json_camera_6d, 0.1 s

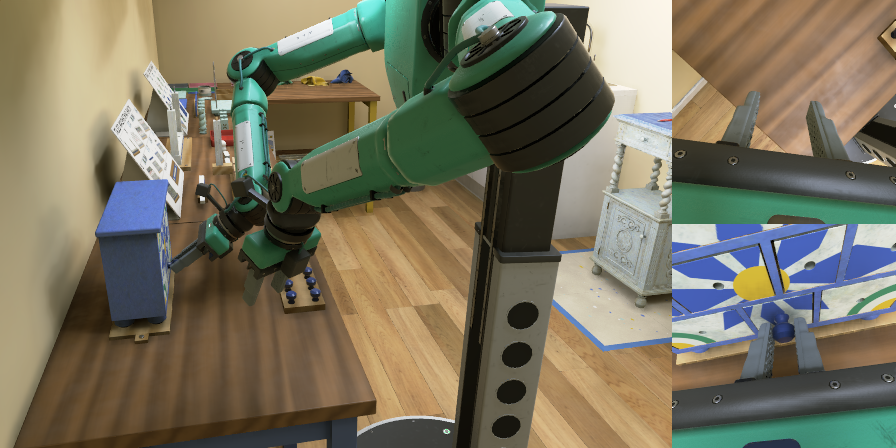R -332 83 1228, -80 59 10, -17 -38 91, 20. L -110 101 897, -32 72 62, 68 -27 68, 46. Base. Camera 625, 1 -92 -39
{"right": {"position": [-0.332, 0.083, 1.228], "rotation": [-0.573, -0.712, -0.405, -0.168, -0.382, 0.909], "gripper": 0.020}, "left": {"position": [-0.110, 0.101, 0.897], "rotation": [-0.656, -0.637, 0.405, 0.684, -0.275, 0.676], "gripper": 0.046}, "base": [0.000, 0.000, 0.000]}

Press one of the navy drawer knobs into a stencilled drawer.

{"right": {"position": [-0.335, 0.083, 1.227], "rotation": [-0.572, -0.713, -0.406, -0.169, -0.382, 0.909], "gripper": 0.010}, "left": {"position": [-0.110, 0.101, 0.897], "rotation": [-0.656, -0.637, 0.405, 0.684, -0.274, 0.676], "gripper": 0.046}, "base": [0.000, 0.000, 0.000]}
